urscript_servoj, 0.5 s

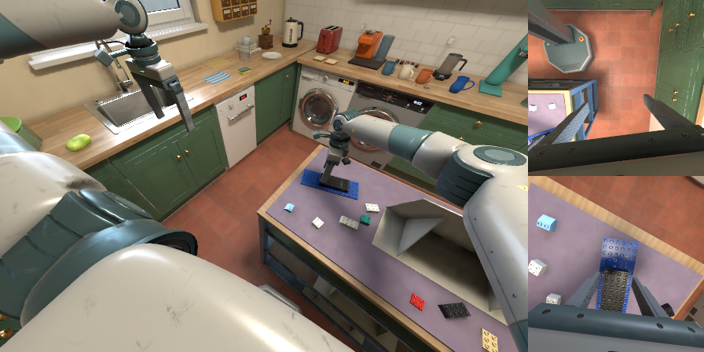R joints 84 -1 -104 58 -87 76 -41, 691 65 933, -1 0 -100, 98 18 -1, 74. L joints 13 106 -3 117 108 -92 25, 399 543 1204, 0 0 -100, 0 100 0, 128. Torso joints 811. Base. Camera 121 43 1530, 54 32 -78, 51 -86 0
servoj([1.4739, -0.0148, -1.8083, 1.0142, -1.5221, 1.3226, -0.7139]) # right
rq_move(107) # right
servoj([0.2223, 1.8417, -0.0527, 2.0335, 1.8851, -1.6056, 0.4323]) # left
rq_move(0) # left
set_torso([0.811])
set_base([0.000, 0.000, 0.0000])

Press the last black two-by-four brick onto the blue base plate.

servoj([1.5030, 0.0631, -1.8374, 1.2199, -1.5388, 1.2898, -0.5860]) # right
rq_move(161) # right
servoj([0.2268, 1.8364, -0.0625, 2.0397, 1.8774, -1.6016, 0.4367]) # left
set_torso([0.815])
set_base([0.000, 0.000, -0.0001])
